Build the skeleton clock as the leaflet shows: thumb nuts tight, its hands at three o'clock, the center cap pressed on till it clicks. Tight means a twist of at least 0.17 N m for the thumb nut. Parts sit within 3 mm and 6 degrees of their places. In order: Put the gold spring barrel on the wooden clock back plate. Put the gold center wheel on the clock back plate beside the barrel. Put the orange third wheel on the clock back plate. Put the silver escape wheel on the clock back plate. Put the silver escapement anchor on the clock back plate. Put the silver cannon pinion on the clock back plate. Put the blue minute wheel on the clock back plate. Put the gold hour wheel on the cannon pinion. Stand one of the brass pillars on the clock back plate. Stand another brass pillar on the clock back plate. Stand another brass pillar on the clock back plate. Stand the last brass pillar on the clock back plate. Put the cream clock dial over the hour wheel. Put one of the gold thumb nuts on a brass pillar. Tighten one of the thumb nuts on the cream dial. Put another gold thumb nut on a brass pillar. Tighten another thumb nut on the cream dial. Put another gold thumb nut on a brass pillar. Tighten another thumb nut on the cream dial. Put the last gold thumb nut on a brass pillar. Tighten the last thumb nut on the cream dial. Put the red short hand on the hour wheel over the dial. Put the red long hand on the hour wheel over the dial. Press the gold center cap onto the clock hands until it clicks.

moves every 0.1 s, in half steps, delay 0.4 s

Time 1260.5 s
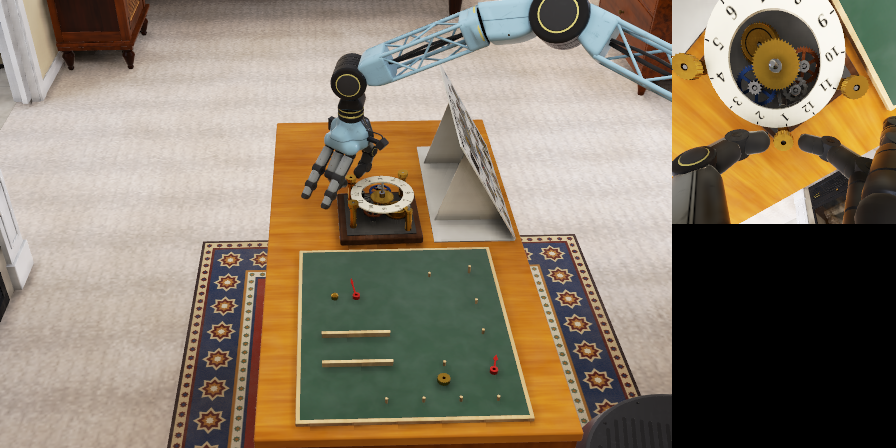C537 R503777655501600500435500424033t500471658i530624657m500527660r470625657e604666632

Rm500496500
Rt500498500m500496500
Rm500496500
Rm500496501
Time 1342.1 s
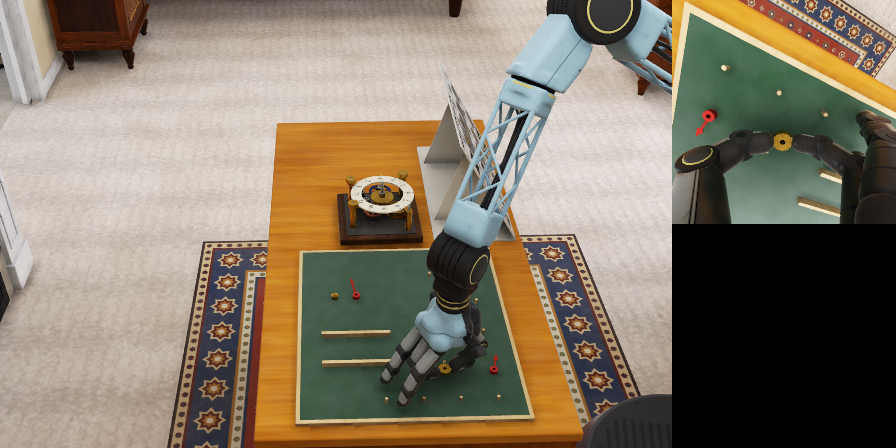C537 R545790513498600499408498460020t500475658i530601673m500519660r470606671e596631562

R493464593500488500500
R490480599499488498500
R489480602499486498500
R492478603500486500500
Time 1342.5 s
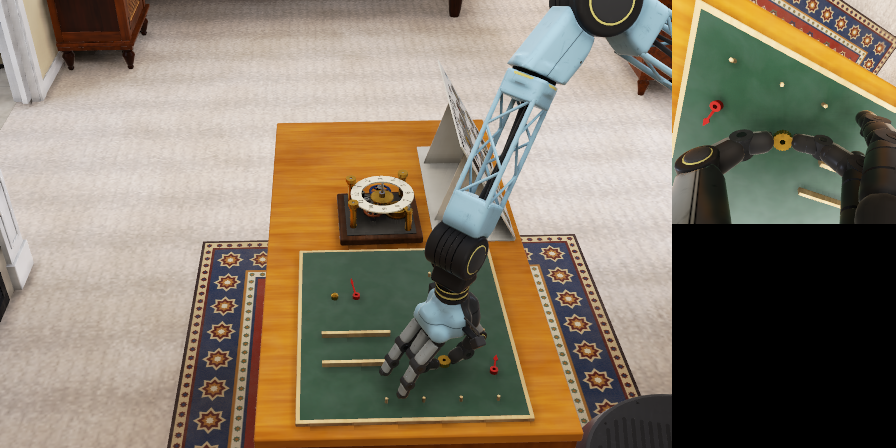C537 R545783519498600499409498458020t500475658i530601673m500519660r470606671e600626571

R491478601500486500500
R490480597502488499500e538482568
R488482596501488497500e536486567
R489484598501488497500e536488564
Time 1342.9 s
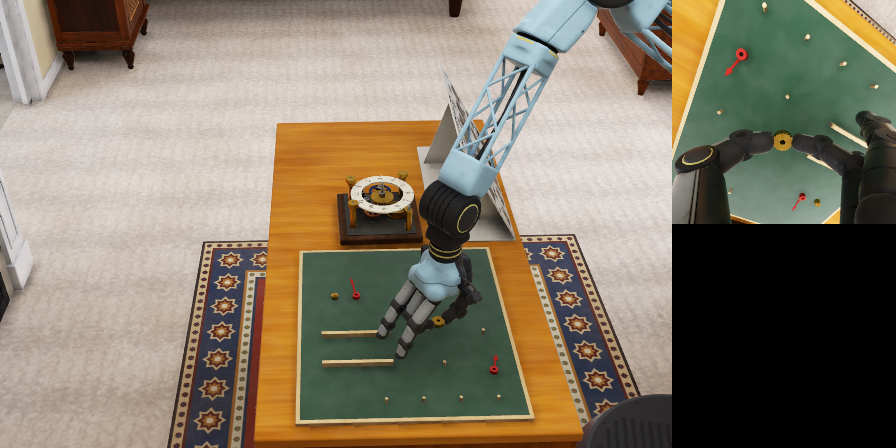C537 R543777539499600498414498449020t500475658i530601673m500519660r470606671e606623586

R488484601500486500500
R490488599500486500500
R489490595500486500500
R491494594500488500500
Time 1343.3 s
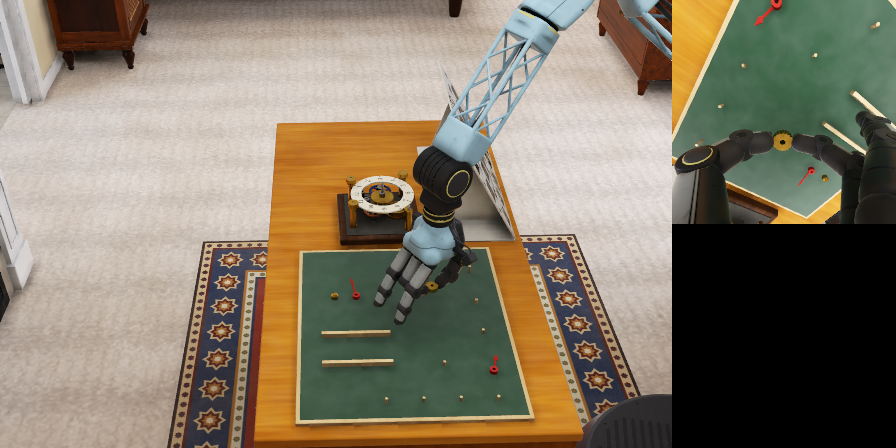C537 R541773558499600498419498442020t500475658i530601673m500519660r470606671e611622600

R492496596500488500500
R490498599500488500500e536504556
R489498598502486499500e536508556
R490498597502486499500e535506551
